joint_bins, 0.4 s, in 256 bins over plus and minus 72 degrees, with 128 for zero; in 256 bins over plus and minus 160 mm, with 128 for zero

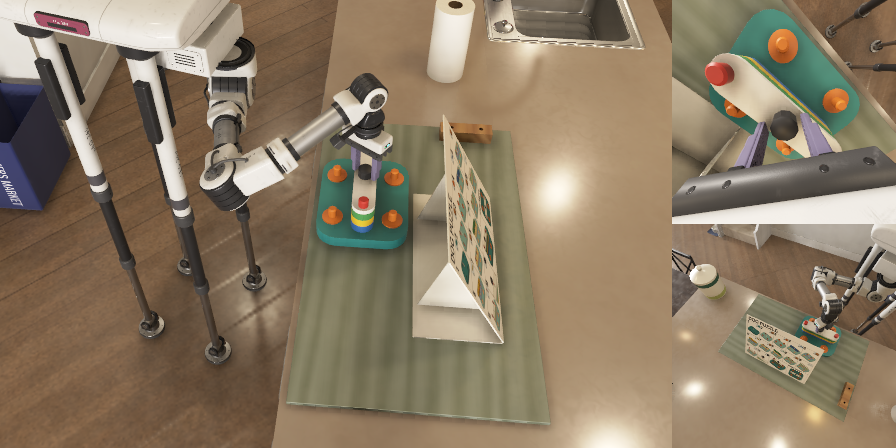R joints 72 90 -64 117 -78 113 -22, 630 -116 137, 2 -1 -100, -93 36 -2, 46. Torso joints 635. Base. Camera 907 -1192 1226, -20 62 -76, 95 32 1

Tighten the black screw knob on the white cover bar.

128 128 128 128 128 128 128 92 128 128 128 128
